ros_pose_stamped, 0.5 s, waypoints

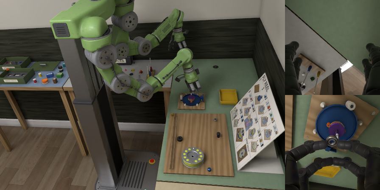R 459 162 92, 20 10 -98, -45 89 0, 14, tips 19 -15 131, 18 15 131, -18 6 131, -18 -6 130. L 333 486 179, 0 0 -100, 70 -71 0, 126, tips 18 74 147, 18 -74 147, -18 -74 147, -18 74 147. Base. Camera 538 -1178 1041, -24 78 -58, 97 21 -12
right_pose: {position: {x: 0.4592, y: 0.1622, z: 0.0915}, orientation: {x: -0.231, y: 0.967, z: 0.024, w: 0.107}}
right_gripper: {position: 0.0142}
right_thumb: {thumb_x: 0.0190, thumb_y: -0.0154, thumb_z: 0.1310}
right_index: {index_x: 0.0184, index_y: 0.0148, index_z: 0.1305}
right_middle: {middle_x: -0.0184, middle_y: 0.0058, middle_z: 0.1307}
right_ring: {ring_x: -0.0184, ring_y: -0.0055, ring_z: 0.1305}
left_pose: {position: {x: 0.3329, y: 0.4856, z: 0.1787}, orientation: {x: 0.925, y: 0.380, z: 0.000, w: 0.001}}
left_gripper: {position: 0.1261}
left_thumb: {thumb_x: 0.0184, thumb_y: 0.0740, thumb_z: 0.1466}
left_index: {index_x: 0.0184, index_y: -0.0741, index_z: 0.1465}
left_middle: {middle_x: -0.0184, middle_y: -0.0741, middle_z: 0.1465}
left_ring: {ring_x: -0.0184, ring_y: 0.0741, ring_z: 0.1465}
base: {forward: 0.0000, left: 0.0000, turn_left: 0.000}

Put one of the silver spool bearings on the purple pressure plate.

right_pose: {position: {x: 0.4559, y: 0.1745, z: 0.0937}, orientation: {x: -0.234, y: 0.966, z: 0.025, w: 0.106}}
right_gripper: {position: 0.0004}
right_thumb: {thumb_x: 0.0188, thumb_y: -0.0077, thumb_z: 0.1262}
right_index: {index_x: 0.0184, index_y: 0.0034, index_z: 0.1240}
right_middle: {middle_x: -0.0184, middle_y: -0.0045, middle_z: 0.1245}
right_ring: {ring_x: -0.0184, ring_y: 0.0047, ring_z: 0.1243}
left_pose: {position: {x: 0.3329, y: 0.4854, z: 0.1788}, orientation: {x: 0.925, y: 0.380, z: 0.000, w: 0.001}}
base: {forward: 0.0002, left: 0.0001, turn_left: 0.000}
